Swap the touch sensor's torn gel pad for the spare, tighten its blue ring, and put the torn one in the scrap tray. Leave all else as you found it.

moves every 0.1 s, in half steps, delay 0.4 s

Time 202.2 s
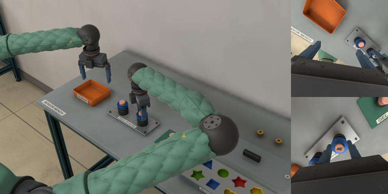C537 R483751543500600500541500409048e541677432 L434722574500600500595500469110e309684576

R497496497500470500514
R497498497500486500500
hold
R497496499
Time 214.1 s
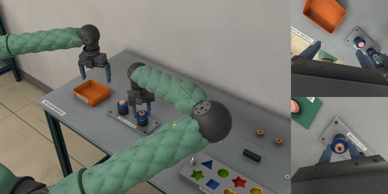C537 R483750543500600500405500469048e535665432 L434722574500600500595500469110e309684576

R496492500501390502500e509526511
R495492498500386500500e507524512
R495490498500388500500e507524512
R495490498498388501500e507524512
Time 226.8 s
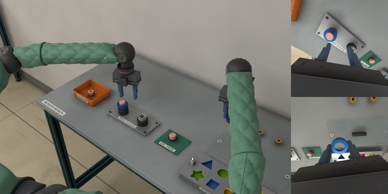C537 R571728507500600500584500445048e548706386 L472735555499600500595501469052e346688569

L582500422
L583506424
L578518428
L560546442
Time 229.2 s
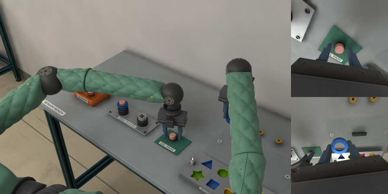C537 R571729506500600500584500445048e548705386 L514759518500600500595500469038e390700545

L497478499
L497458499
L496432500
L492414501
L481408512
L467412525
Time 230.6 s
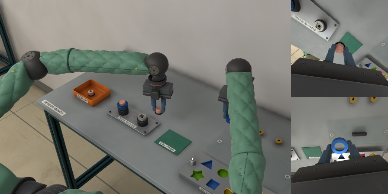C537 R571729507500600500584500445048e548705386 L502732528500600500595500469026e374685553

L479498513
hold
hold
hold
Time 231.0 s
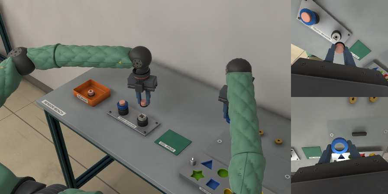C537 R571728506500600500584500445048e548706386 L485731542500600500595500469026e360686562

L497512497500498500500
L497528497500494500500
L499544498500492500500
L499550498500492500500
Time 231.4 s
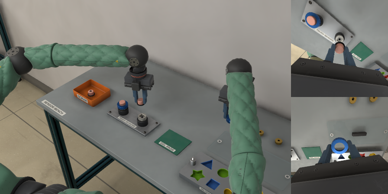C537 R571729506500600500584500445048e548706386 L483731543500600500595500469026e358686563

L498546496500492500500
L497536497500494500500
L497522497
L497514499
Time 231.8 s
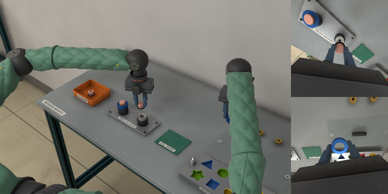C537 R571728507500600500584500445048e548706386 L483737543500600500596500472026e358689564

L497512499
L497512499
hold
hold
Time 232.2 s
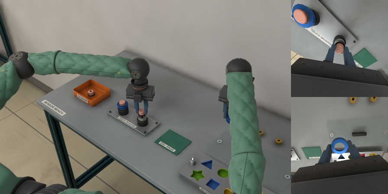C537 R571729507500600500584500445048e548706386 L483746543500600500597500476026e358693565

L497500499500498500526
hold
hold
hold
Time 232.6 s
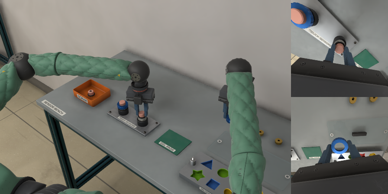C537 R571729506500600500584500445048e548706386 L483748543500600500597500476026e358694565

hold
hold
R476496506500496500500 L497476499
R455496517500492500500 L497454499
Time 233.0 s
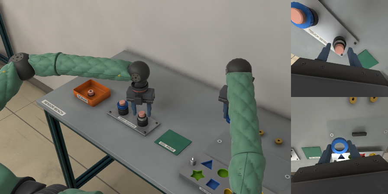C537 R571729507500600500584500445048e548706386 L483749543500600500597500477052e358694565

R429494527500488500500 L496428500499502498500
R409494536500484500500 L486412502e502462488
R400496540500480500500 L460412508502504499500
R392496543500478500500e499466544 L434422512
R390496543501478502500e498466548 L410452518500504500500
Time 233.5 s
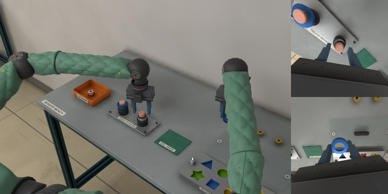C537 R568729508500600500585500447048e548704387 L483746543499600500597500477052e358692565

R392496543501480502500e496460552 L398478521
R394496542501480502500e494456552 L394494522498502501500
R394498542500480500500e492456560 L392498521498502501500
R394496542500480500500e490454565 L392498521500504500500
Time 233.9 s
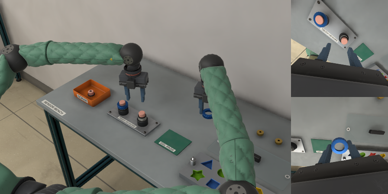C537 R550729516501600500591499458048e548698393 L478729544500600500597500475052e350683565

R394496542501478502500e487454568 L390498522
R394494542501478502500e484454572 L392496521499502503500
R394496542501480502500e482456577 L392496521499502503500
R392502543500480500500e479458580 L398498521500504500500
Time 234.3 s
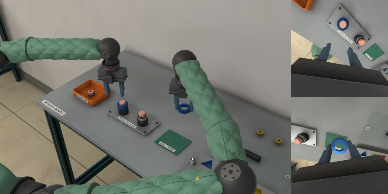C537 R524729526500600500597500475048e546689403 L454725550501600500596499473052e330683572

R398510540500478500500 L406498518
R418530532501478502500 L426498514
R446550520501480502500 L449498508499502503500
R475554508501484502500 L477498503
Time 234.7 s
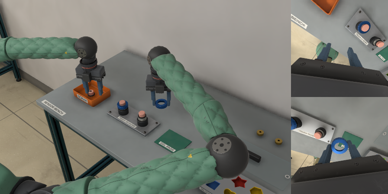C537 R502729535500600500600500490048e543679416 L431725554500600500596500471052e307684576

R490544502502488499500
R496524500
L495496498
R497494499500500500500
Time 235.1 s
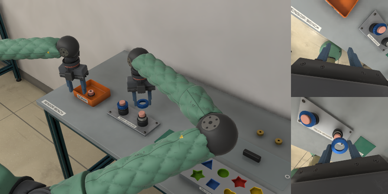C537 R484735543500600499600500506048e539673429 L415725558501600500595499469052e292687576

hold
R499498498
R499510498
R498520501
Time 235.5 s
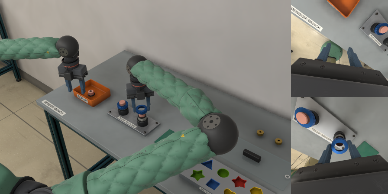C537 R483742543500600500599500511048e540675431 L414725558500600500595500469052e291687576

R498524501e503516518
R497524499
R497522497
R497516497
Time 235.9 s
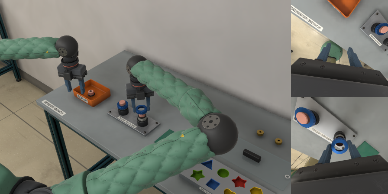C537 R483743543500600500599500511048e540675431 L414725558500600500595500469052e291687576

R497508499
R497502497
hold
hold
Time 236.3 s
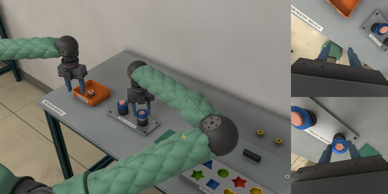C537 R483749543500600500599500511048e541678432 L414725558500600500595500469052e291687576

R497500497500536500500
R497500497500574500500
R497500497500596500500e494488511
R497500497500606500500
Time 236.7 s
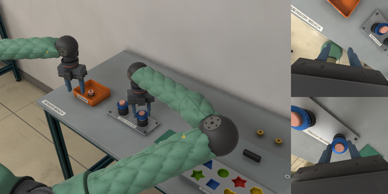C537 R483750543500600500599500511048e541678432 L414725558500600500595500469052e291687576

R497500497500610500500
R497500497500610500500e490484513
R497500497500612500500
R497500497500614500500
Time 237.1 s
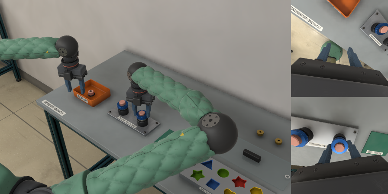C537 R483750543500600500591500458048e540676432 L414725558500600500595500469052e291686576

R497500497500610500500e486478514
R497500497500612500500
R497500497500614500500
R497500499500612500500e485476515
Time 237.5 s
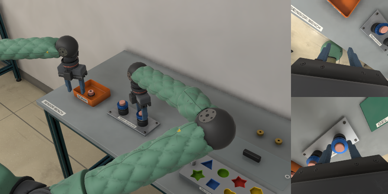C537 R483750543500600500540500408048e538671432 L414725558500600500595500469052e291687576

R497500499500612500500
R497500499500612500500
R497500499500612500500
R497500499500612500500e479470517
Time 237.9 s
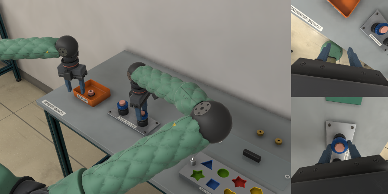C537 R483750543500600500450500413048e535665432 L414725558500600500595500469052e291687576

R497500499500612500500
R497500499500610500500
R497500499500612500500
R497500499500612500500 L497498499
